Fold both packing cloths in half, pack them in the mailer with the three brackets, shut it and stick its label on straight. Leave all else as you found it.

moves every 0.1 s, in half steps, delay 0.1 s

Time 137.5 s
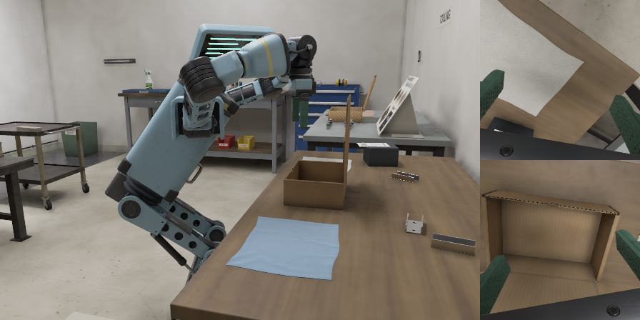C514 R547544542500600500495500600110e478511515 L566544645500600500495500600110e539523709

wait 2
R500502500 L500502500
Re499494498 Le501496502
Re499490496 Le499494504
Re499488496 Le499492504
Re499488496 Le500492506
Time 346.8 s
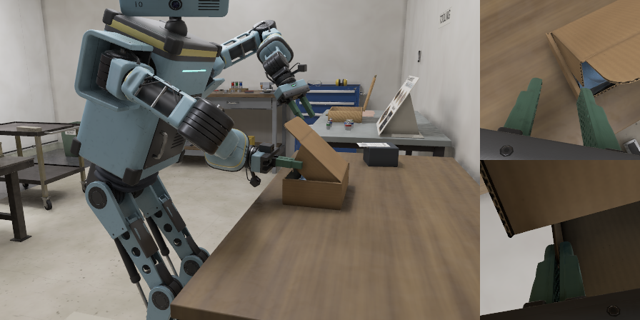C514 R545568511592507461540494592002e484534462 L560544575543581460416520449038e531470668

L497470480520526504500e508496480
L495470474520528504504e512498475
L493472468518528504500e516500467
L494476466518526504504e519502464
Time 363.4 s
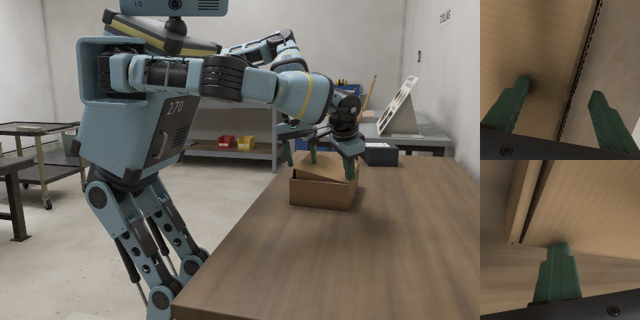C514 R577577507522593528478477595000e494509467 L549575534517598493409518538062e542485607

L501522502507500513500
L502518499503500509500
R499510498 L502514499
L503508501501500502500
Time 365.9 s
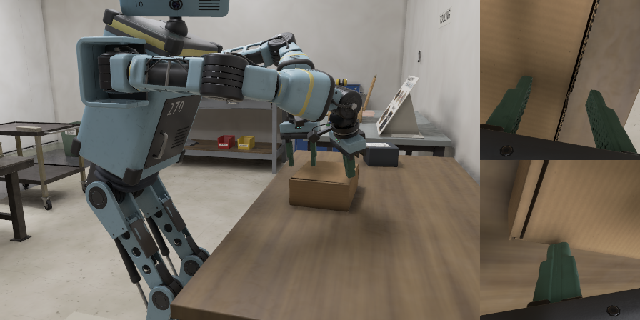C514 R577575506521594527475478594000e494508467 L549574534508600496408509538057e542488607

R489480498482472498500 L505472515500500500493
R487486498483470500500 L508474518
R486486496483470500500 L508476518500500500496
R484488497482472498500e497476499 L509478520
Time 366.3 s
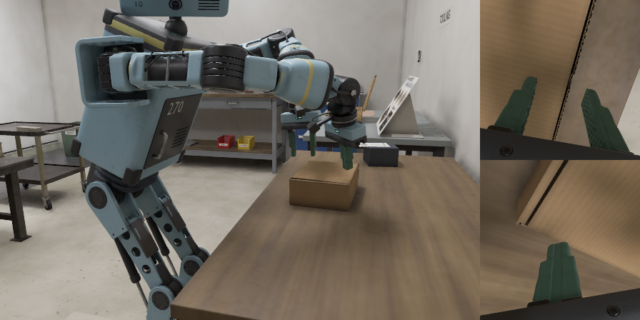C514 R575570506518597519455490589000e494504468 L550567537508600496408509538048e543484611

R482488496482472498500e497474497 L510478522502500499496
R482484498484470497500 L510478524
R482484498484470497500 L510478524500500500497
R480488496482470498500 L513478525
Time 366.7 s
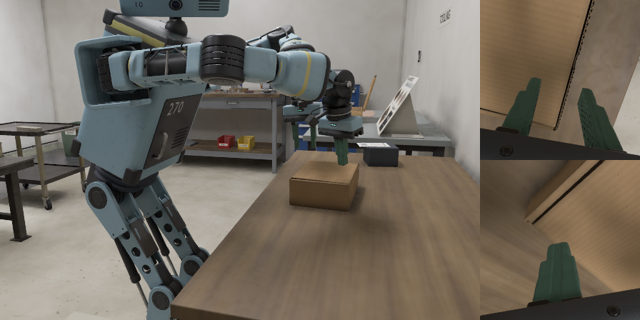C514 R571566505516598510437502577000e494499467 L552562542509600497408509538040e543481616

R476488498483472500500 L512480528500500500496
R476488498483472500500 L512482528
R473488497482470498500 L512480530501500502497e497482527
R473490495482470498500 L513482531e496482531
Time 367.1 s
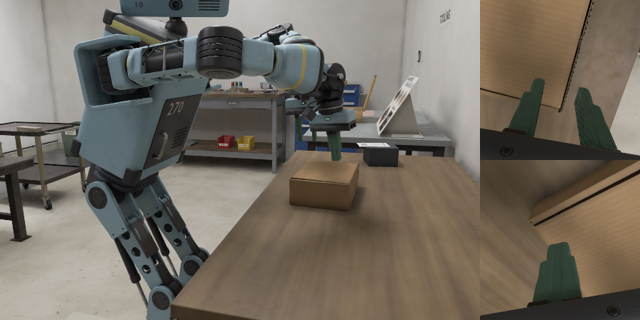C514 R566564505516599501421512561000e492495466 L555558548509600496408510538033e543478622

R473490497484472497500 L515484531500500500500e499492534
R476496498487478500500 L512490528e500498525
R485492499491486499500 L510490518
R490500497496492499500 L503500509
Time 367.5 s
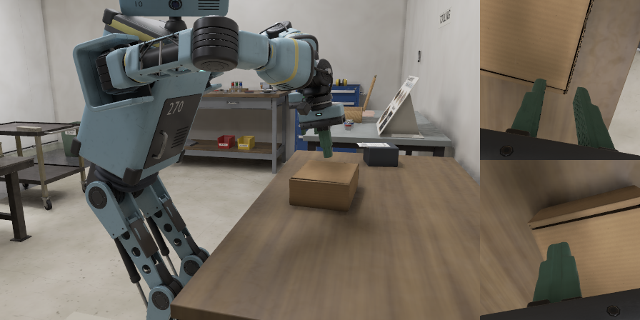C514 R561561504519598493411520542000e490491463 L558554554508600496408509538030e543476629

L501498502500500500503
R500502500
L500500500500500500496
hold
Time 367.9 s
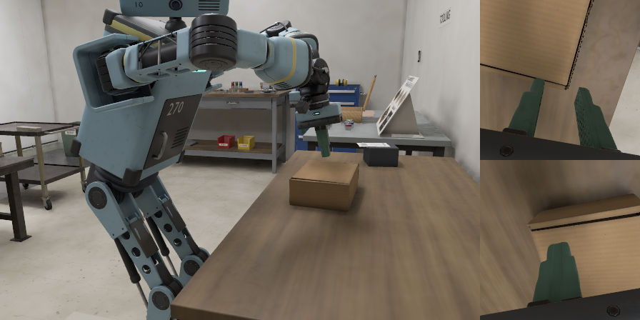C514 R560561504519598492410521538000e489490463 L559554555508600496408509538033e543475630

hold
hold
L499502498498498501500
L495506493495496504500
L492510488488494508500
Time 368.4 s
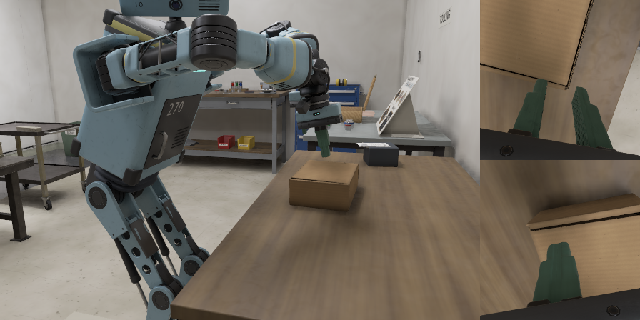C514 R560561504519598492410521538000e489490463 L559554555508600496408509538028e543476630

L487514481483492512500
L483516474476488517500
L478516467471482521500
L479516465466476525500e508534529
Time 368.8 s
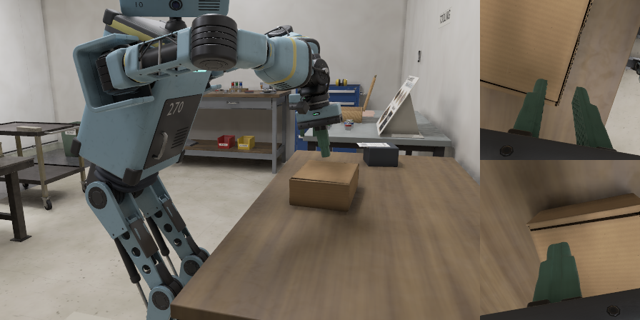C514 R560561504519598492410521538000e489490463 L556556551500599484405505531028e544480633

L482512460461472528500
L485506458458468532500
L492500460455464535500
L505490465452458538500
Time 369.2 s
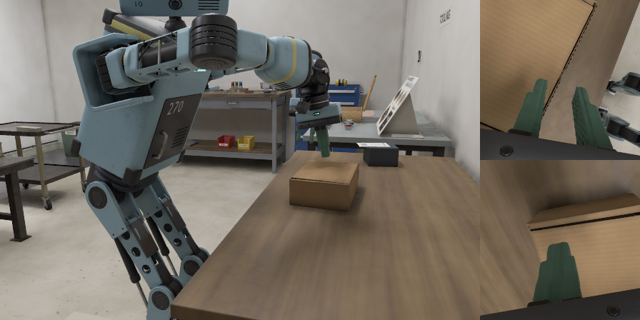C514 R560561504519598492410521538000e489490463 L551559543486589457401490511028e546490640

L517484471451452541500
L531480481451446541500e491556554
L549480494451442542500
L565480511453438542500
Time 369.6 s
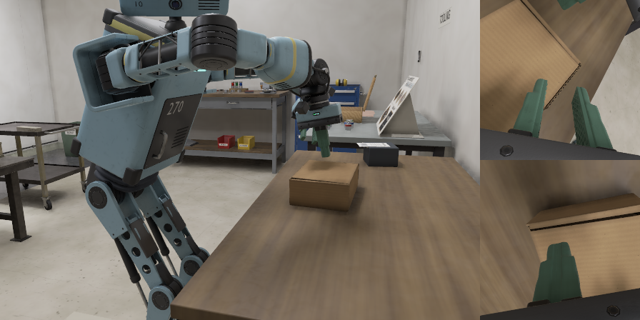C514 R560561504519598492410521538000e489490463 L555556536485563424409461486028e546503651

L579484532454434544500
L590488551455432541500
L599500571458430538500
L602508592462430537500
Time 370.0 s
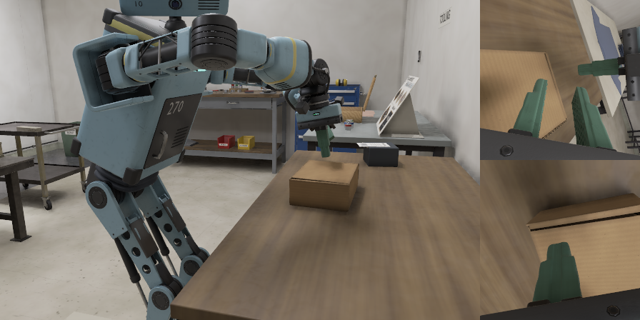C514 R560561504519598492410521538000e489490463 L571553542512532406440427467028e541515664

L598518612463430534500
L591524627466430531500
L580530639471430527500e459520552
L569532643474434522500e461512547
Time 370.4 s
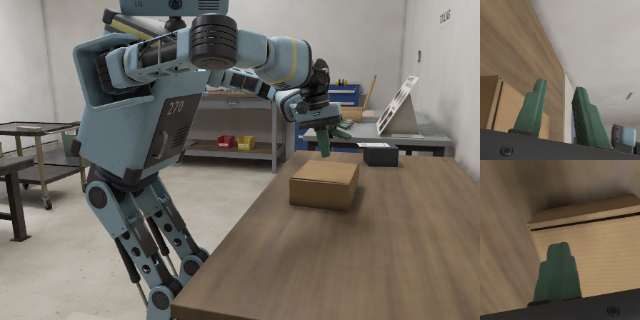C514 R560561504519598492410521538000e489490463 L593556565554517417480407468028e532524677

L555536646479438518500
L542534644482442515500
L529532638486446513500
L516530626487452511500
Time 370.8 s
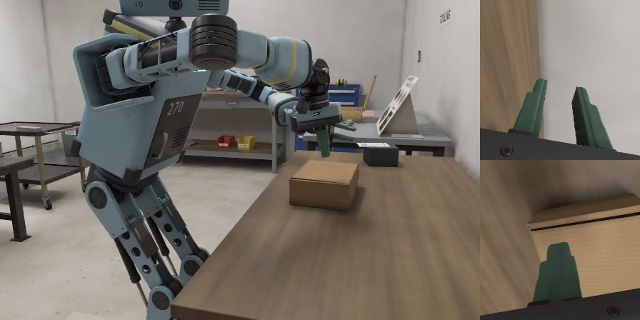C514 R560561504519598492410521538000e489490463 L606563597584515448507402482028e523526687

L509524611490458508500
L504520596493464505500
L500516578495472504500
L497510558497480503500
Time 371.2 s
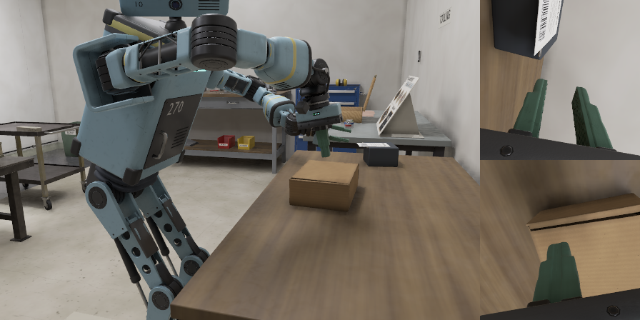C514 R560561504519598492410521538000e489490463 L608569622595518475517402493028e517526693

L499504539498486501500
L498504520500492500500
hold
hold
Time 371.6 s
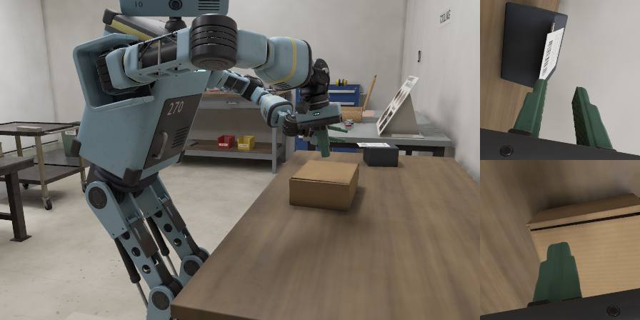C514 R560561504519598492410521538000e489490463 L608570631597519486519402497028e515525695

L504506501499500498500
L509512501499500496503
L513520500498498494500
L516522499499498492493
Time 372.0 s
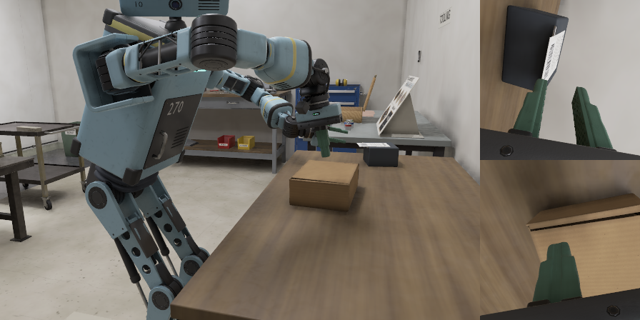C514 R560561504519598492410521538000e489490463 L609572631597518486518402498031e515526695

L519522500499498492500
L523520500499500492493
L525518500499500490500
L527516497499500490500
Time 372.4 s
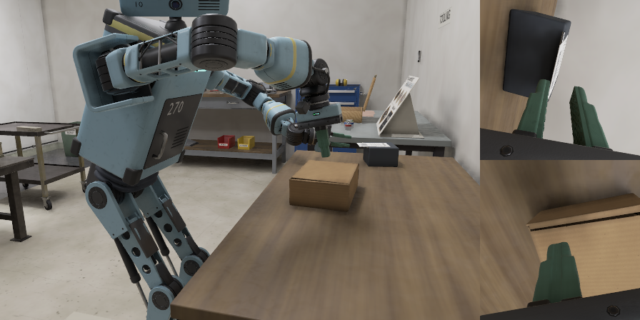C514 R560561504519598492410521538000e489490463 L613576631598512487512401499023e518531691

L528510496499500492500
L530506496500500494495
L530506496499500496500
L530504496499500496500
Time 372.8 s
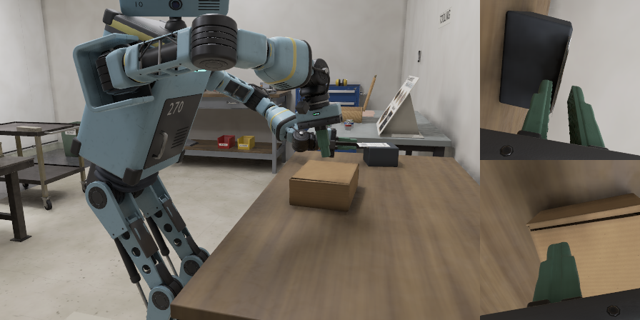C514 R560561504519598492410521538000e489490463 L619579630599505487505400499018e520536686

L525502498
L516500499
hold
L502500499500500500503
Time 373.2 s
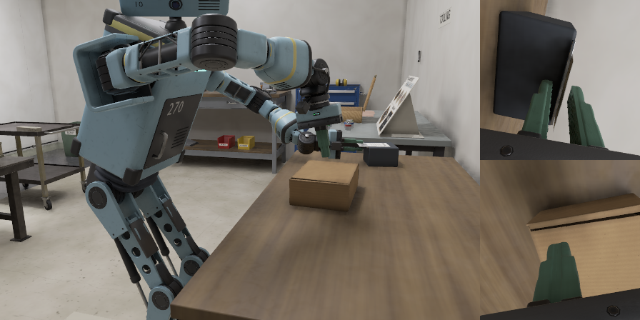C514 R560561504519598492410521538000e489490463 L625579630599504487504400500018e522538683

hold
L500500500500500500496
hold
hold
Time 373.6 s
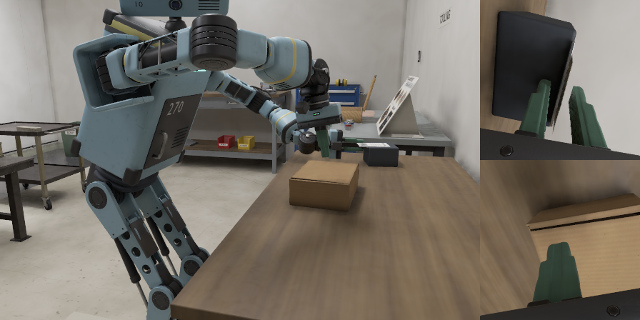C514 R560561504519598492410521538000e489490463 L625579630599503487503400500020e522538682

hold
L500500500500500500493
hold
L500500500500500500497
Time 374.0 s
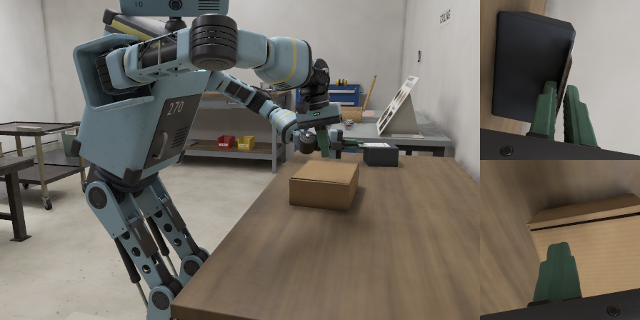C514 R560561504519598492410521538000e489490463 L625579630599503487503400500008e522538682

hold
R500500500
hold
L500504500501500502497
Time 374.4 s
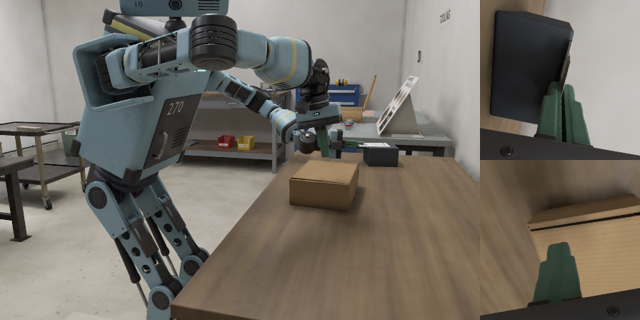C514 R559561504519598492410521538000e489490463 L625579630599503487503400500001e522538682

hold
hold
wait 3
L498504501
L494502500
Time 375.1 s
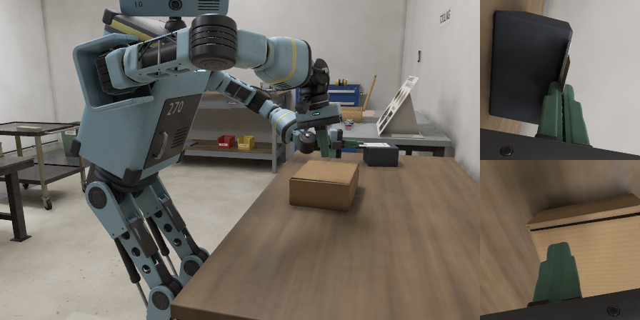C514 R559561504519598492410521538000e489490463 L625578630599503487503400500000e522538682

L489500500
L485498501
L483496500
L486494503
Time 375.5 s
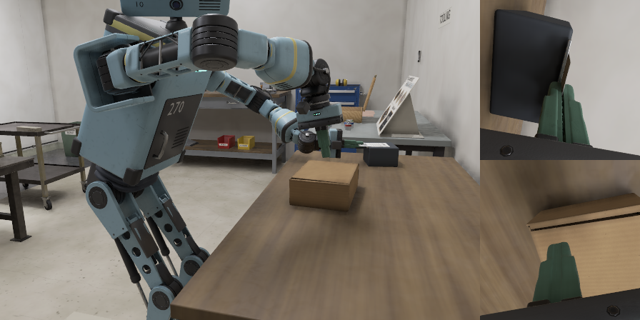C514 R560561504519598492410521538000e489490463 L624578629599504487504400500000e522537683

L492494501
L492496501
L494496500
hold
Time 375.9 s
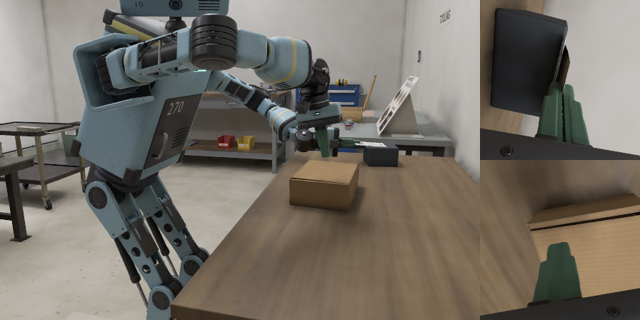C514 R560561504519598492410521538000e489490463 L621577630599504487504400500000e521536685

L498498501
hold
hold
L494484500
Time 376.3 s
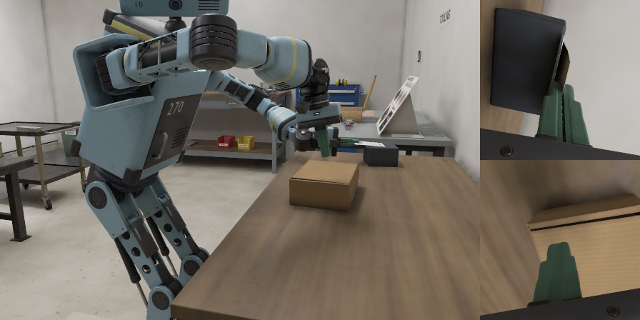C514 R560561504519598492410521538000e489490463 L621577630599504487504400499000e520536686

L485464501
L473446497
L462438488500502500500e488464527
L457442473e492468520
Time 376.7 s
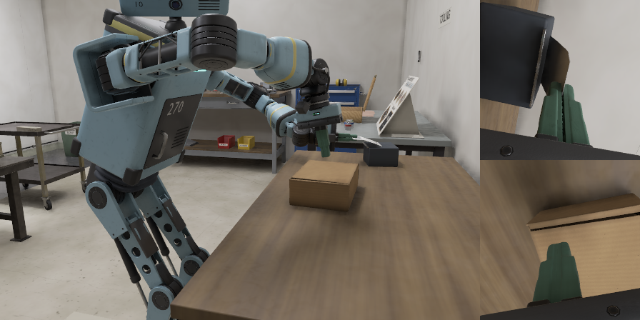C514 R560561504519598492410521538000e489490463 L617570630599504487504400500000e519532689

L454454459500504500500
L452466449500504500500
L452472442500504500500
L454478435499506498500
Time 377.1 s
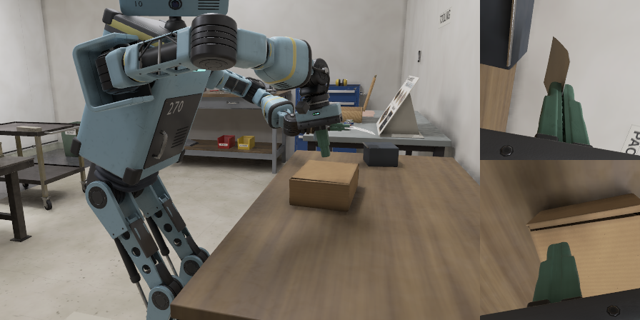C514 R559561504519598492410521538000e489490463 L607560622599504485504400499000e517528692

L455484433499506498500
L454490429500508500500e519516476
L454492429500506500500e522516471
L456492429500506500500e522522467
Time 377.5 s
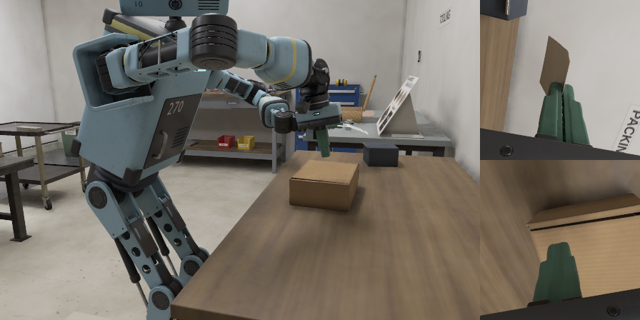C514 R560561504519598492410521538000e489490463 L597556608598504480504400499000e520531689

L457492430500506500500e521524463
L459496430500506500500e522528460
L460494429500506500500e522528454
L462496428500506500500e523528450
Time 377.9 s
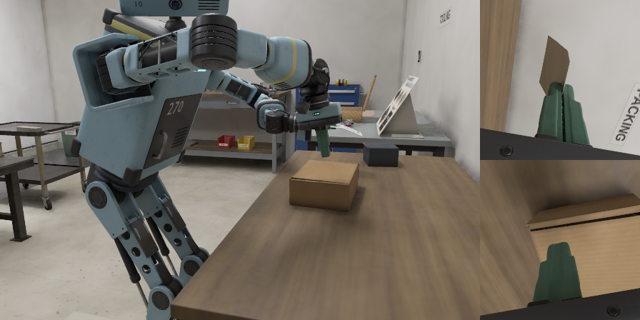C514 R560561504519598492410521538000e489490463 L587554592597504476504400499000e525536681

L464496428499506498500e522526448
L464498426500506500500
L464500426500506500500
L461502425500506500500
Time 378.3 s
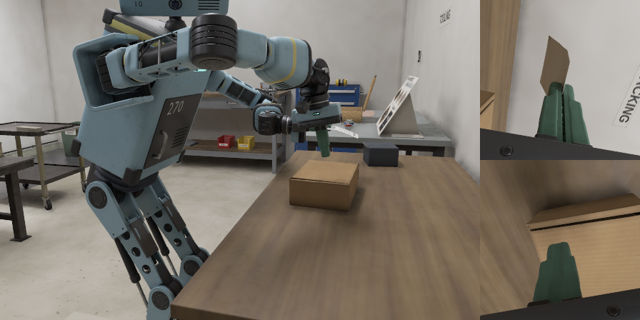C514 R560561504519598492410521538000e489490463 L579553577596504471503400499000e529542669

L461502425500506500500e514528431
L464500426500506500500e514522430
L466500427500504500500e510522431
L464504428500504500500e505522428
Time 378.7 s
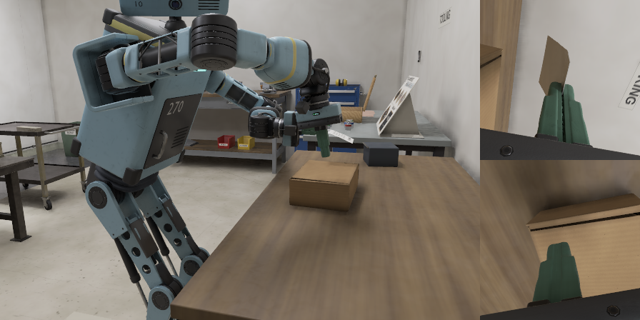C514 R560561504519598492410521538000e489490463 L571554561594504467503400499000e532548654

L462506427500506500500e501522430
L464508426500506500500e498520429
L467506429500506500500e496518429
L474504443e495512444
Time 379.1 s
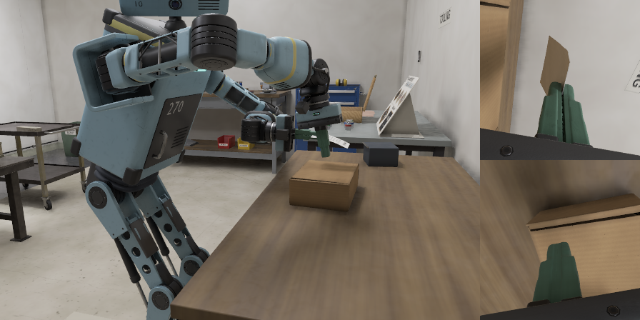C514 R560561504519598492410521538000e489490463 L562555545593504464503400499000e532553639

L482504460500504500500
L491502480
L498502494
hold
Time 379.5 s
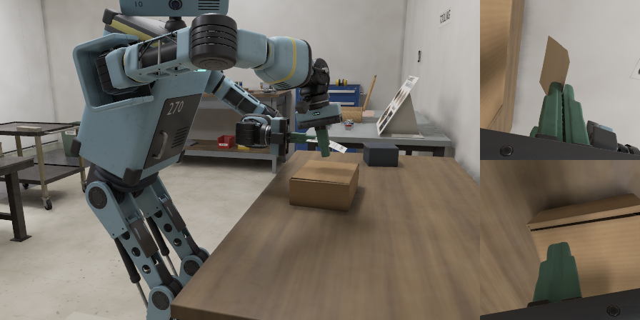C514 R560561504519598492410521538000e489490463 L558555536592503462503400499000e531555630

hold
L503510497
L507522495
L507532495501498502500
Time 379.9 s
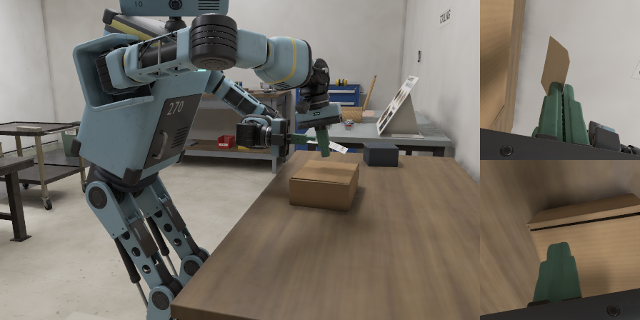C514 R560561504519598492410521538000e489490463 L559557535592504462503400499000e531555630

L507538495
R503500501 L505540496501500504500
R506502506 L503538497501500504500
R514504516 L500530500501498504500e497504497
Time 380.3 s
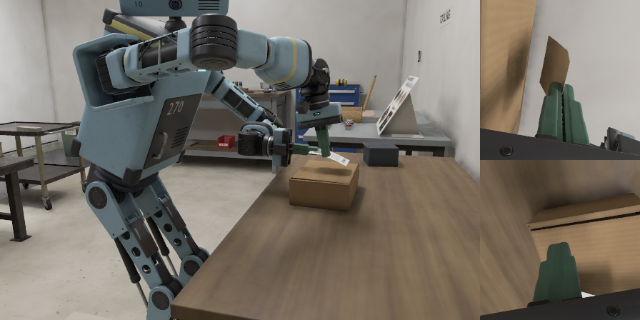C514 R560561504519598492410521538000e489490463 L560565534593506462505400498000e529558629

R522506526 L498522501501500504500
R526508531 L500514500501500504500
R526510533e524502538 L500512500501500504500
R526510533e525504540 L498508501501500504500
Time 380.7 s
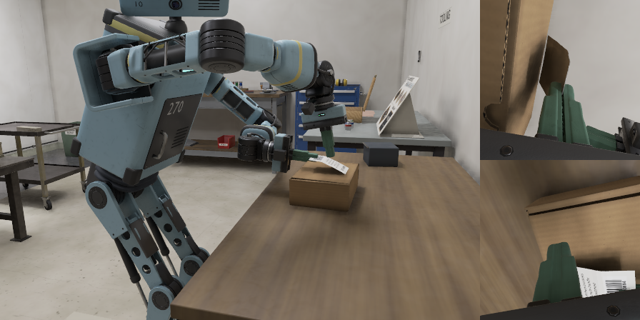C514 R565563510519598492410521538000e493492468 L560570534593508463508400497000e528558629

R526508533500502500500 L498508501501500504500
R522512533 L498508501501500504500
R522512533500500500500 L498506501501500504500
R519518531 L496508501
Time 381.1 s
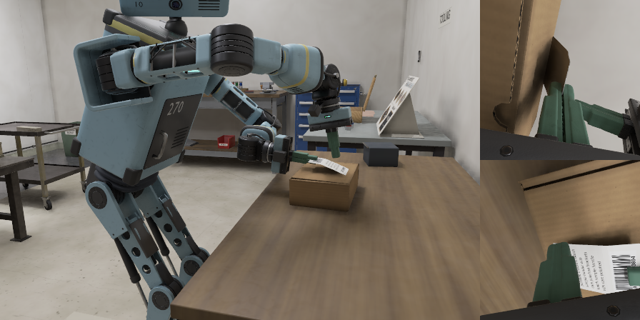C514 R570565517518598492410520539000e498494476 L560571534592511463510401496000e528559629

R518522532 L498508501501500502500
R517522530 L498506501501500502500
R517520530 L498506501501500502500
R512516523 L498506501501500502500
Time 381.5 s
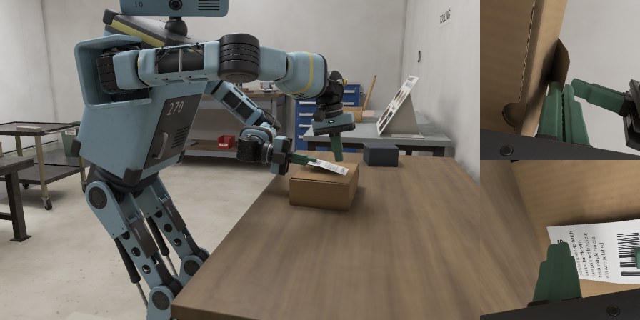C514 R574570523518598492410520539000e502498484 L559573535592513463512401496000e528560629

R508512516 L500504500501500502500
R505506507
hold
hold
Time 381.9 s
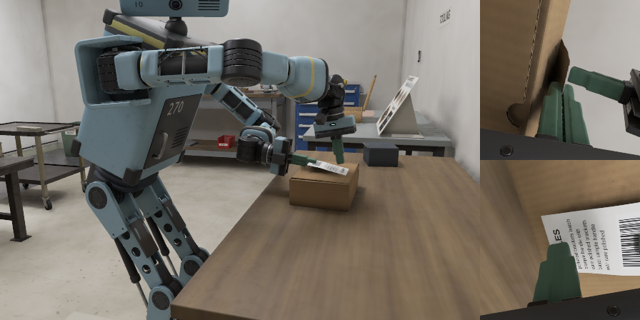C514 R576572526518598492410520539000e504500488 L559573535592514463513401495000e527560629

hold
R502508499
R504516499
R506520500
R507518502
R503512501
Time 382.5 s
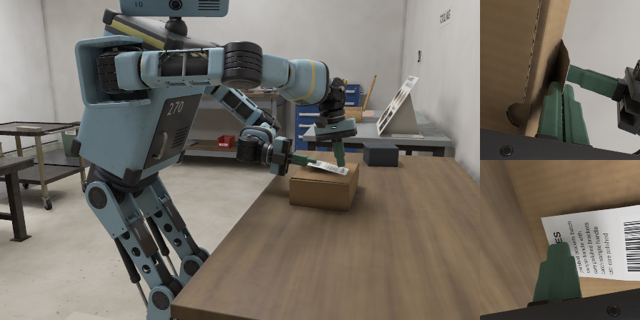C514 R576574526518598492410520539000e504502489 L559573535592514463513401495000e527560629

hold
R500500500
hold
hold
R500506500
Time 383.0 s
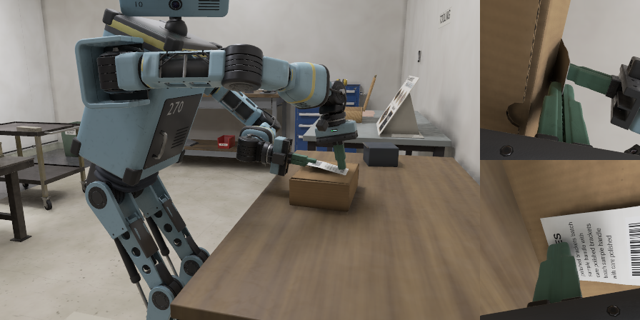C514 R577576526519598492410520539000e504503490 L559573535592514463513401495000e527560629

R500512500
R500514500
R500510500
R500510500
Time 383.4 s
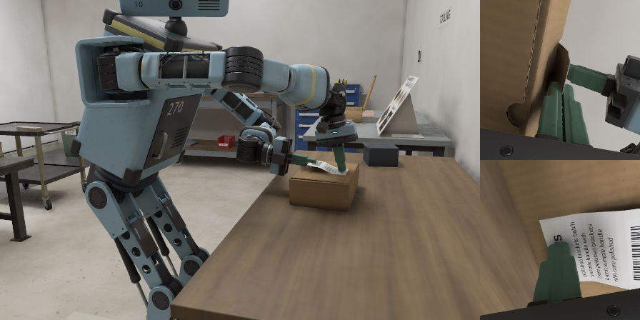C514 R577577526519598492410520539000e504504490 L559573535592514463513401495000e527560629

hold
hold
hold
hold
L500500500500500500514
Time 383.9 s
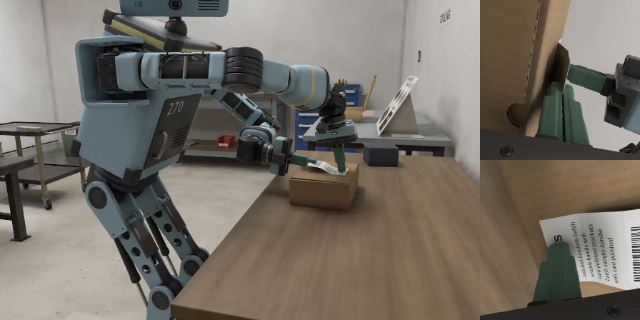C514 R577578526519598492410520539000e504505490 L559573535592514463513401495000e527560629

L500500500500500500508
hold
hold
hold
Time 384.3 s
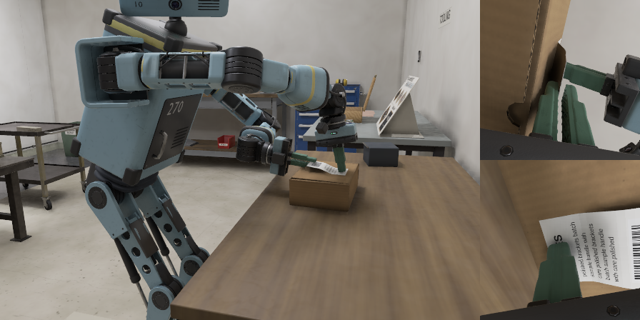C514 R577578526519598492410520539000e504505490 L559573535592514463513401495006e527560629

hold
L492496503500500500503
L481494507
L470494511
L467494514501502502500
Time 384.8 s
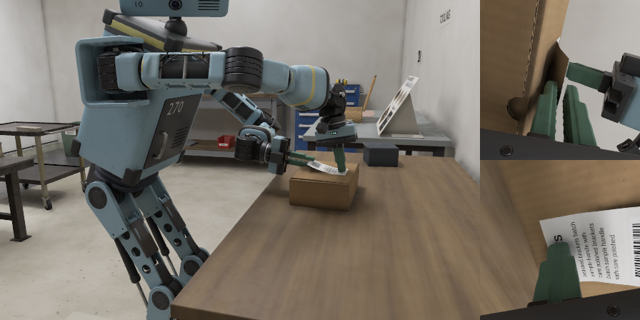C514 R577578526519598492410520539000e504505490 L557573535592514463513401495008e527560630

L478494516504508505500
L494494519508514510500e516478539
L507494527508518512500e524466555
L512494534508520512503
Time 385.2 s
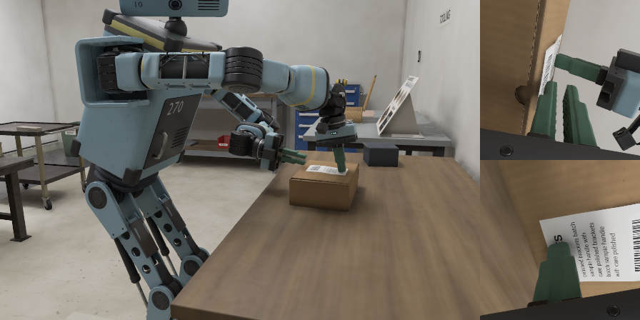C514 R577578526519598492410521539000e504505490 L552571539589519459517402491008e528559635

R500508500 L513494538511520513503
L514494535511520513495
L515498531509520514500
L519500529510520516500
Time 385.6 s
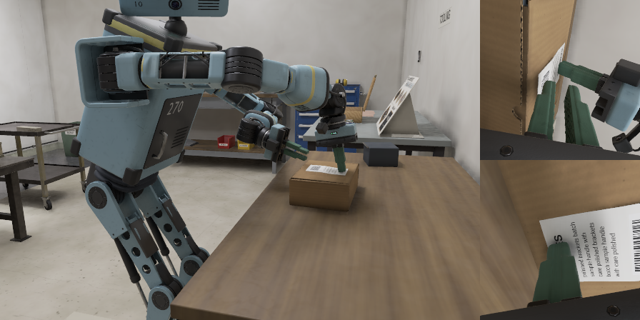C514 R577578526519598492410521539000e504505490 L555570546580530448523405481010e532551649

L524498526512522515497
L527500522512522515500
L531502521512522515500
L534504520509522514500
